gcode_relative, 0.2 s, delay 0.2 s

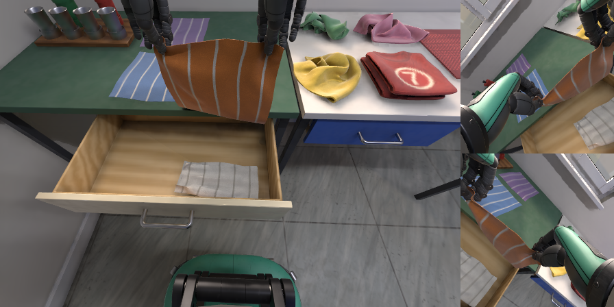R 523 -48 984, 1 0 -100, 98 18 1, 0, tips 14 45 124, 22 54 127, 4 52 127, -12 47 122, -27 49 109. L 523 140 984, 0 0 -100, -98 17 0, 0, tips 15 -44 123, 21 -57 126, 4 -54 124, -12 -50 122, -28 -52 109. Base. Camera 197 4 1152, 52 3 -85, 4 -100 -1

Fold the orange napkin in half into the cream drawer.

T1 G91 G1 X2.5 Y1.3 Z-22.9 A-0.3 B1.7 C0.0 S0.0
T2 G91 G1 X3.2 Y1.3 Z-22.3 A0.0 B1.6 C0.0 S0.4
